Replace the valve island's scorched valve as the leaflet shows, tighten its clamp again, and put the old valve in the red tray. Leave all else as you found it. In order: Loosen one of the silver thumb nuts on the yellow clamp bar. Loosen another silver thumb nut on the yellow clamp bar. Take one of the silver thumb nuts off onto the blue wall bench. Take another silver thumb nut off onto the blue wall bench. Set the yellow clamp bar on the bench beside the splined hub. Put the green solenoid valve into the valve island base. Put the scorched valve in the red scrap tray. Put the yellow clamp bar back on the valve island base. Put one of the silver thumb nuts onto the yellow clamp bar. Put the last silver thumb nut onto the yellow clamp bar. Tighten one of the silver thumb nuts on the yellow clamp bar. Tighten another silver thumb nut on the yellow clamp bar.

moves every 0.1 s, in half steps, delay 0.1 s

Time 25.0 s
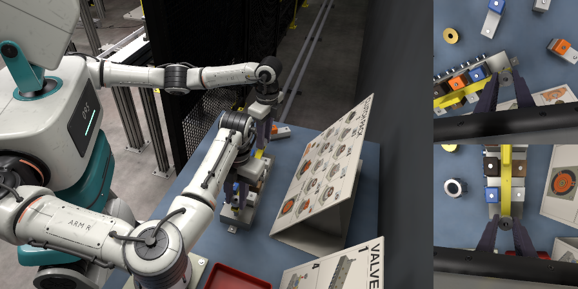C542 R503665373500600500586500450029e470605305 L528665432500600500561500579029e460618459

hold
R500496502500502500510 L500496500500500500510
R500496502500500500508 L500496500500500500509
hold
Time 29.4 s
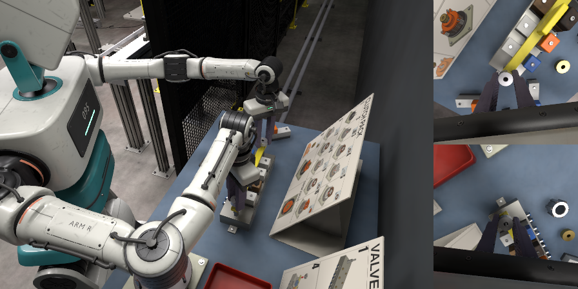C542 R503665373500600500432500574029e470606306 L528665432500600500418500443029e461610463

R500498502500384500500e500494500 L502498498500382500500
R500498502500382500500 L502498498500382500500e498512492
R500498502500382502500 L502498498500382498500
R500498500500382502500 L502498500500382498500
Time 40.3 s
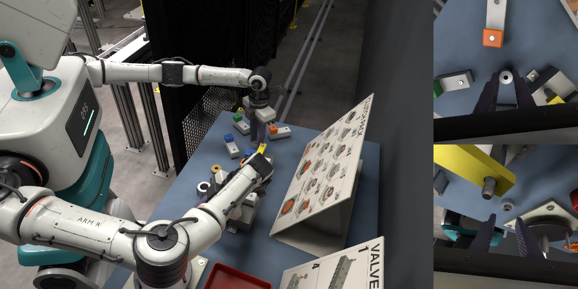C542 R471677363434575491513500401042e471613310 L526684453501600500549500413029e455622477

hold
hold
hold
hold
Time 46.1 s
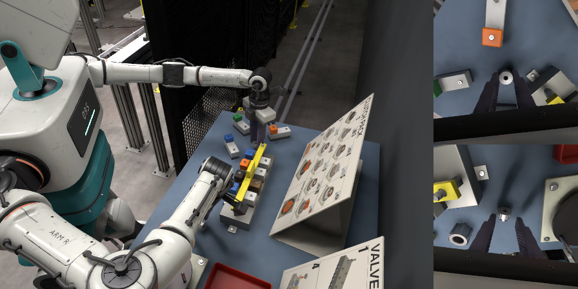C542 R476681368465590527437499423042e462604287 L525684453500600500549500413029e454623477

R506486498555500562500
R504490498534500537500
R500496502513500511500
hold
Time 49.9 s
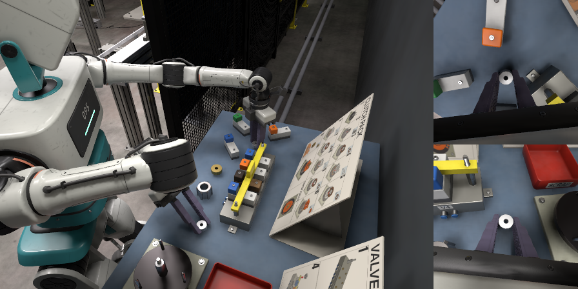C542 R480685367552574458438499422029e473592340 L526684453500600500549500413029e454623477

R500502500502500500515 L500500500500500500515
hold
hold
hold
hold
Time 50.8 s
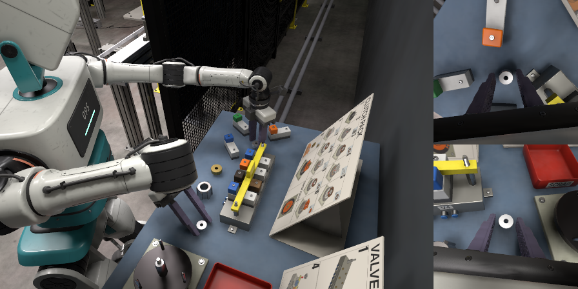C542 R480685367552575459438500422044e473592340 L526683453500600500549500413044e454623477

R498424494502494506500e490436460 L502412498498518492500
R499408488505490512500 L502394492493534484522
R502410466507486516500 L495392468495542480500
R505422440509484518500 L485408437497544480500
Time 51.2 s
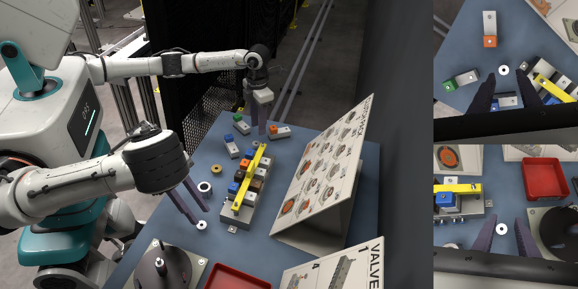C542 R480667365550579464443499418038e471579330 L526663451508600497533494406044e454616481

R506444416509484516500 L476444405497544480500
R508462402509484516500 L469476387499544478500
R508476404509484514500 L467494381501544478500
R508484412507486512500 L469500379503542478500
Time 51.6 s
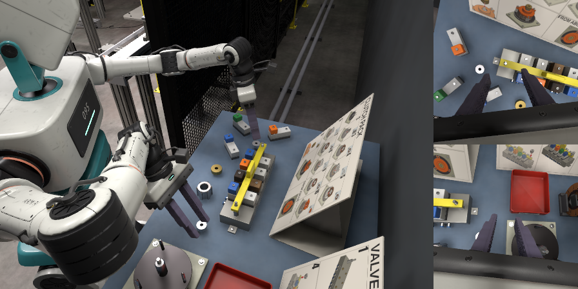C542 R481655346543587477454499411038e459572295 L520652430524597491498491400066e453615483

R507488430504490510500 L469502383503540478500
R504490452504494506500 L471504397503538478500
R501496476502496502500 L481518431503528482500
L490532464501518488500
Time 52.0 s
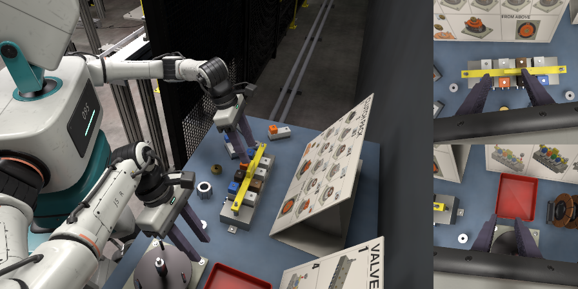C542 R482653332539591485462501408038e440580270 L514654405538591485466499406066e456619477

L497524486500510496500
L500508498500504500500
hold
hold
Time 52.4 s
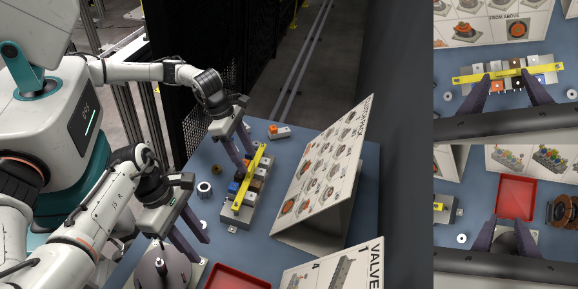C542 R482653332539590484462500408038e441580270 L513657403539591484461500408066e455621477

hold
hold
R500498500
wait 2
R498500498
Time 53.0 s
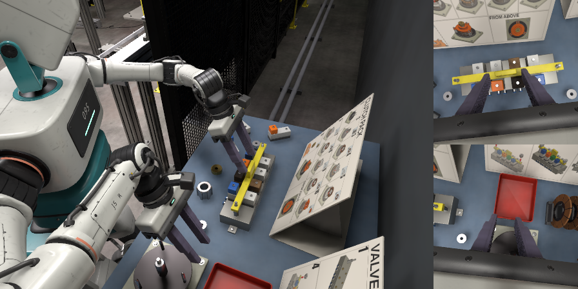C542 R482653332539590484462500408038e441579270 L513657403539591484462500408066e455621477

hold
R500500500
L504508498
L510522496
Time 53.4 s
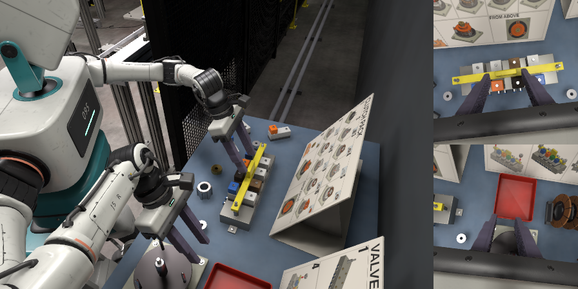C542 R482653332540590484462500408038e440580270 L513657403539591484462500408066e455621477

L512532493
L514532493500500498500
L510524496500500498460
L504512498500500500460
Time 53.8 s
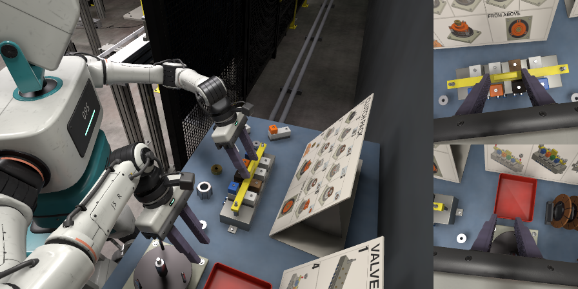C542 R482653332539590484462500408038e441580270 L516663402539591484462500408066e455624475

L502502500500500500460
hold
L500500502500500500460
L500500500500500500490
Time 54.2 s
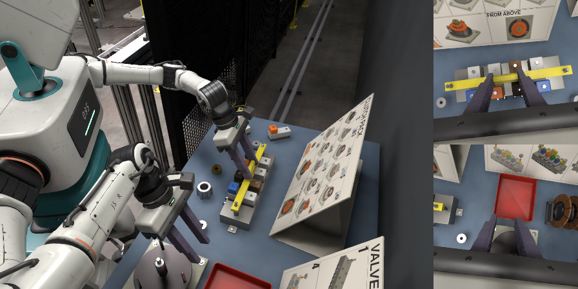C542 R482653332539590484462500408038e441580270 L516664401539591484461500408050e455624475

L500492500500500500490
L500480500500500500490
L500470500
L500468500
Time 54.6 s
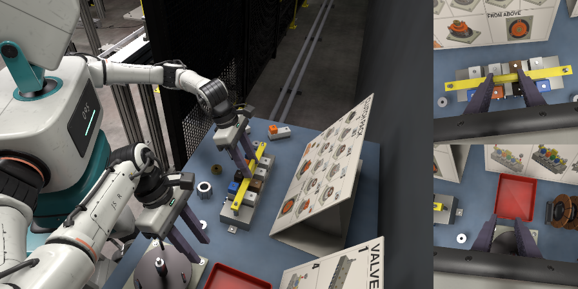C542 R482653332539590484462500408038e441580270 L516662402539591484461500408049e455622475

L494460500
L484448499
L456452498
L418474498
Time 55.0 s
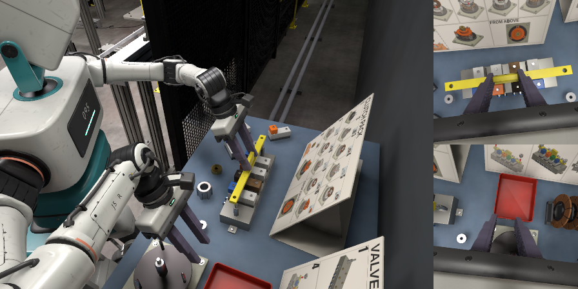C542 R482653332539590484462500408038e441580270 L515654402539591484462500408049e456619475

L394494501
L384500499e489500527
L382500499e493476528
L382500499e499456522
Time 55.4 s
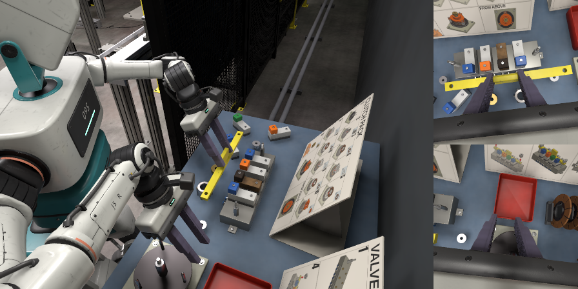C542 R482653332539590484462500408038e441579270 L490650401540590484462500408049e454617482

Re500492504 L390518499500500502500e501462516
L406546500e496498508
L434576499e492536502
L470600499e484558507
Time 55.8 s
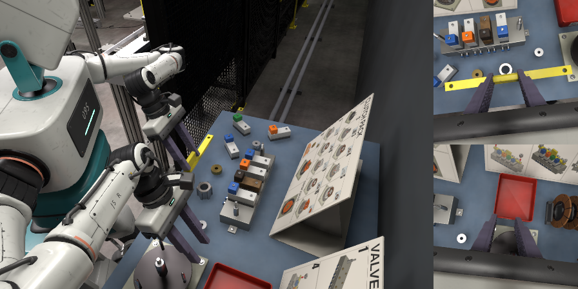C542 R482653332540590484462500408038e440578270 L468657401540590484462500408049e453616484

L492602500e480556511
L498588500
L498566500
L500546500
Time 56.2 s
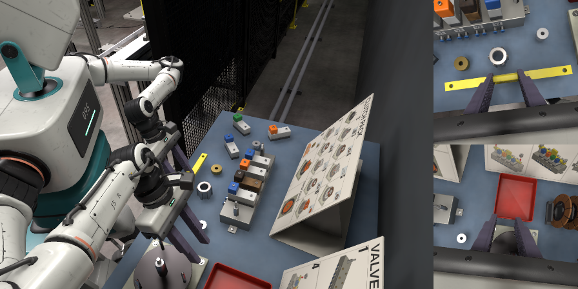C542 R482653332539590484462500408038e440579270 L466676401539591484462500408049e450625486

L500526500
hold
L498500500
L500500500
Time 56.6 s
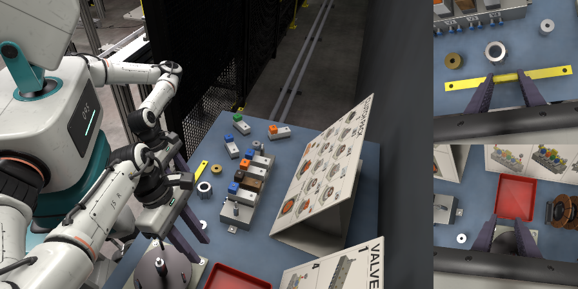C542 R482653332539590484462500408038e440579270 L466683401539591484462500408049e448629486

hold
L500500500500500500513
hold
hold
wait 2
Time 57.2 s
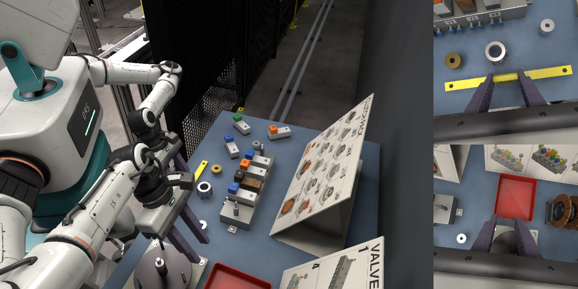C542 R482653332539590484462500408038e440579270 L466683401539591484462500408062e448629486

hold
L500486500
L500462500
R507500514 L500432500500500500487
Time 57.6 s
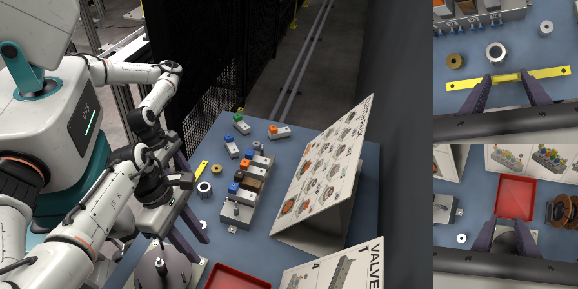C542 R482653332539590484462500408038e440579270 L466679401539591484462500408062e449627486

R520500535 L500404500
R535498563 L509394512500504500500
R546498586500500502500 L519398529502510502500
R553500602 L536422554502514502500
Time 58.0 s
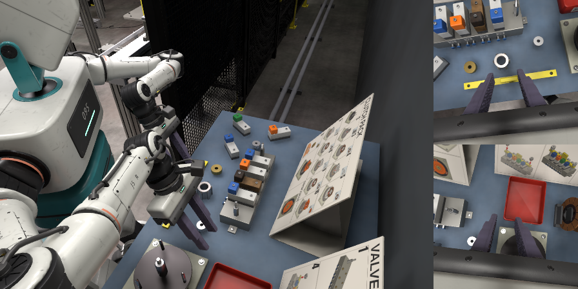C542 R488653342539591484461500408038e448575278 L467659403539590483459500409049e452618486

R557500608e565484609 L554460580500518502500
R557498610e553488610 L562488597500520502500
R557498610e545500608 L565498601500520502500
R559498607e535504607 L564500599500520500500
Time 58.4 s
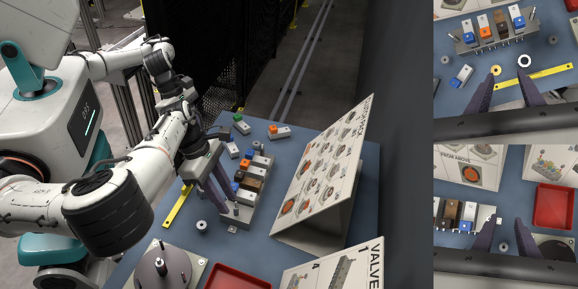C542 R500653366538591483461499408038e462572302 L479651421535591478447500415049e441612503

R561498607 L564500599502520500500
R557506602 L565500601502520500500
R550522590 L567500601500520498500
R537536564 L564502599500520498500
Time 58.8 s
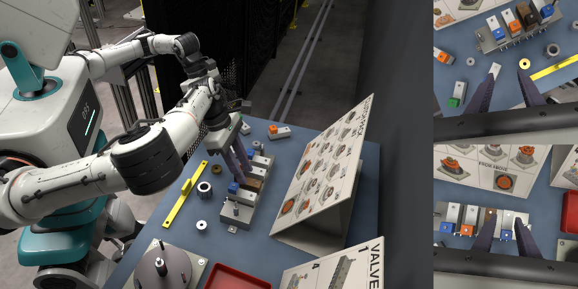C542 R513655391538591483461499408038e470577332 L495651446530591472433499426049e425612516

R519544529 L564500599500520498500
R508536506 L564504597502520498500
R502516498500500498500 L564510597502520498500
L554532582500518498500
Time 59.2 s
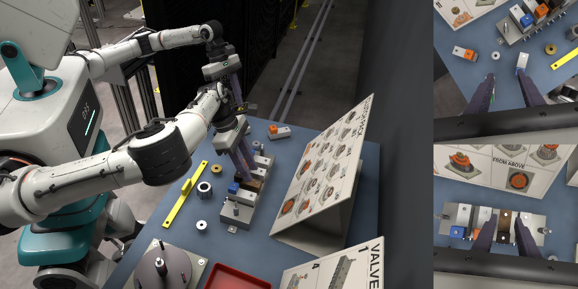C542 R516662395538591483461499408038e471582336 L508652465526591468424499435049e424612516

R500500500 L536566554500518498500
L519578529502514498500
L506564510502510498500
L500540502502506498500
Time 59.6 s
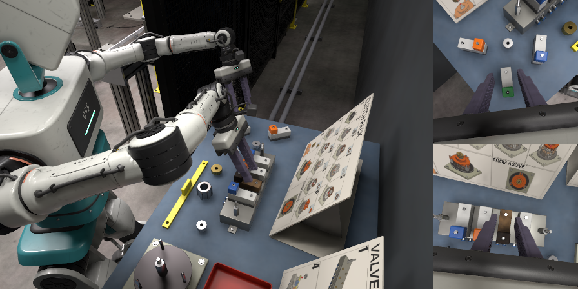C542 R516662395539591483461499408038e471582336 L514665476522591464416499445049e426616514

hold
L500504500
L500500498500500500500
hold
R500508500 L500512500
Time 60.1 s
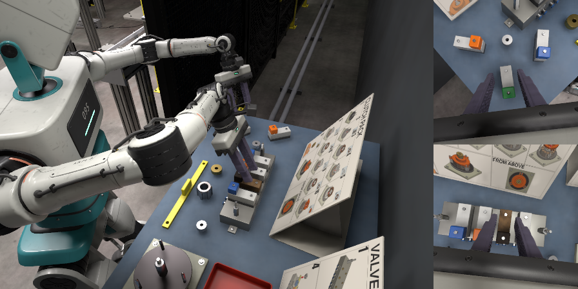C542 R516662395539591483461499408038e471582336 L514668476522591464415500447049e426618514

R500520500 L500532500
R500530500 L500546500
R500532500e502510504 L500550500
R500532500e502510504 L500544500
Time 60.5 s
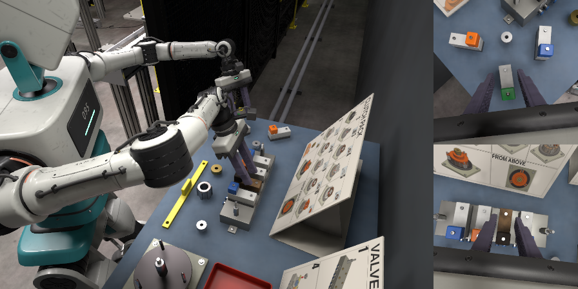C542 R516667395539591483461499408038e472584337 L514676476522591464415500447049e425621513

R500530500e502514502 L500534500
R500522502502500500462e502510502 L500520500500500500460e496500502
R500510502 L500508500500500500460e498496502
L500500500500500498460
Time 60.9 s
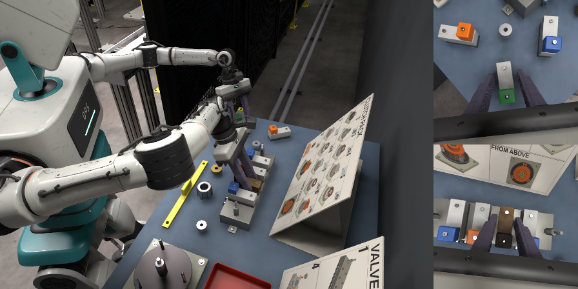C542 R516672395539591484461500408038e472586338 L514682476522591464415500447049e425622513

L500500500500500500460
L500500500500500500470
hold
R500492500 L500484500
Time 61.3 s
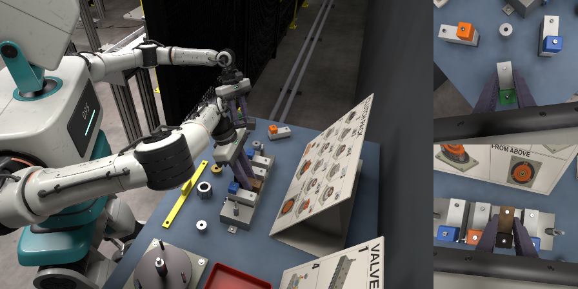C542 R516672395539591484461500408030e472586337 L514682476523590464415500447030e425622513

R500480500 L500460500
R500462500 L500428500500496500500
R500442500 L500400500500492500500
R497426486 L501390486502488502500
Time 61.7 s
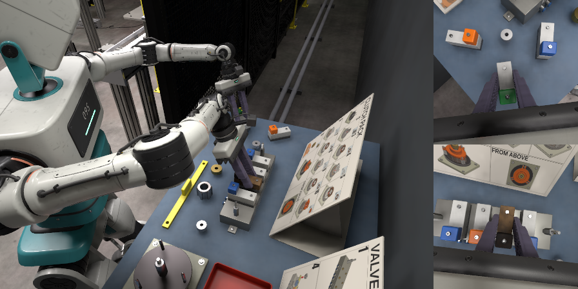C542 R516668395539591484461500408030e472584337 L514674476523590464416500446030e425619514

R492416462500498500500 L502396460502482502500
R489432430500494500500e485454425 L503424428502478502500
R484468401500492502500e481468397 L500462400500476502500
R481494381498492502500e475486379 L501488384500476500500
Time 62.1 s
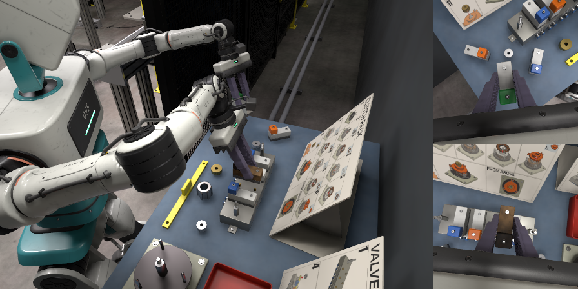C542 R514651384540591485464501407030e468574319 L515652465527591470425500433030e431611512

R481502377498490502500e466500375 L503498378500478500500
R479502377498490502500e454504376 L501500378500478500500
R479500377500490500500e443510378 L501498380498476500500
R479500377500490500500e431516381 L499498380498476500500
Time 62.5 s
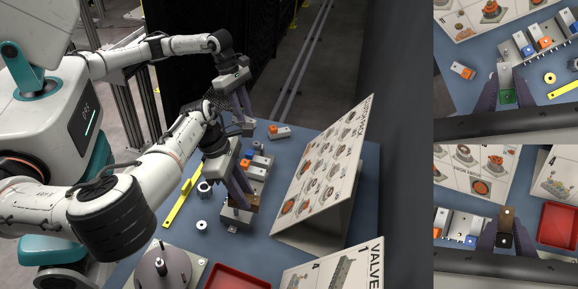C542 R509651357540591489472500404030e458575291 L515651438532592476438500421030e442611501

R479500377498490502500 L499498380498478498500
R481506377498490502500 L501498380498478498500
R479516381498492500500 L501500380498478498500
R481538399500492500500 L501514392500480498500
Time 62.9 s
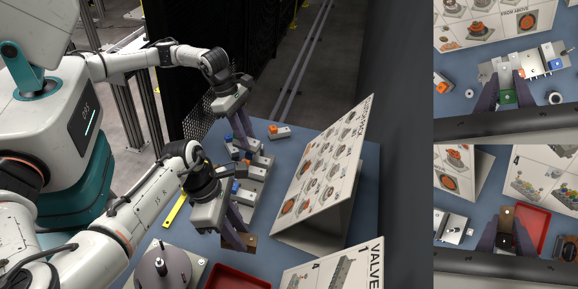C542 R506652333541591491479500402030e444580273 L515651415536591480451500413030e452611488

R489568430500490500500 L500542416500486498500
R494580462498492500500 L500560448498492498500
R497566486498494500500e494518494 L499564480
R498538498e500504498 L500554498
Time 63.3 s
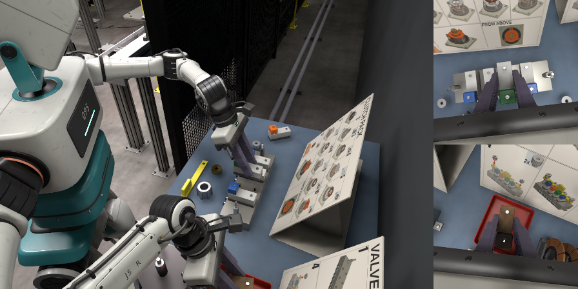C542 R503665317542591494486500401030e431592261 L516659395539591484462501408030e458613473

R498514500 L500538502
L500520502
hold
L498500502
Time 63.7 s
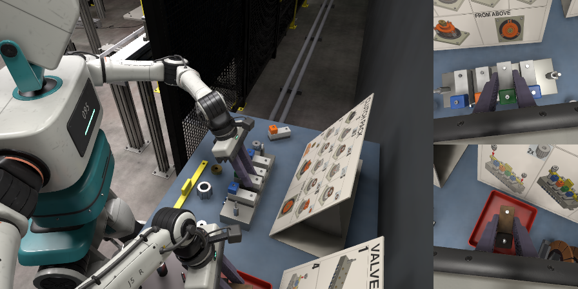C542 R503670316542591494487500401030e431592261 L516668395539591484462500408030e457618473

hold
hold
R500516500 L500500500
R500534502 L500502500
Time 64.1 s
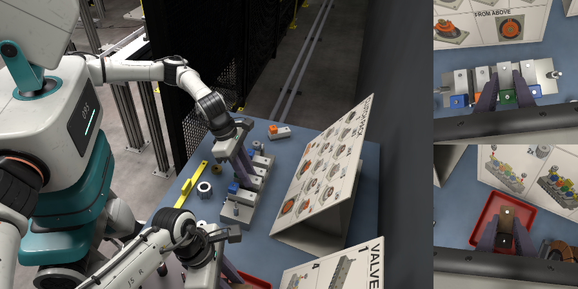C542 R503670316542591494487500401030e431593261 L515668395539591484462500408030e457618473

R500540500e506520500 L500508500
R500538500 L500514500
R500530500 L500518500
R500520502 L500518502
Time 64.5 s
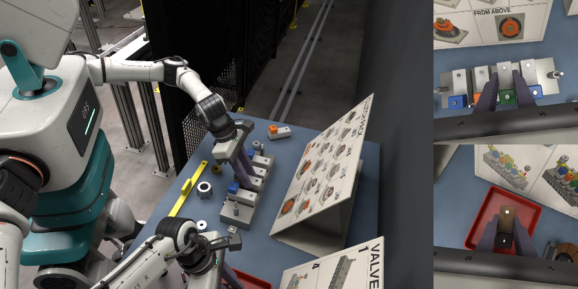C542 R503678316541591494487500401030e433596261 L516670395539591484462500408030e457619473

R500510500
hold
L500502500
hold
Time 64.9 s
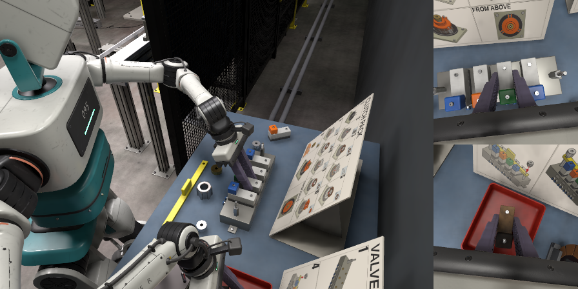C542 R503681316542591494487500401030e434596262 L516672395539590484462500408030e456620473

R500500500500500500516 L500504500500500500510
L500504500500500500507
hold
L500502500
R498496500 L500496500
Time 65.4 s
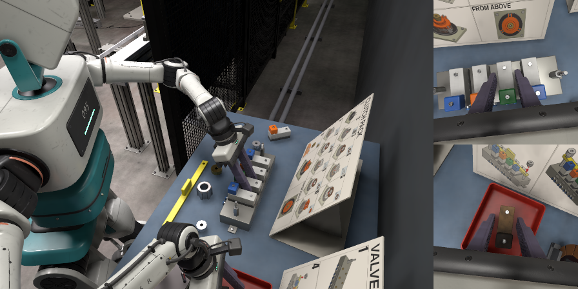C542 R503681316542591494487500401046e433596262 L516673395539591484462500408037e456620473

R498472500 L500478500
R500444500500500500522 L500456500
R500414502500502500500 L500434500500498502500
R498396506500504500500 L500420506500494506511
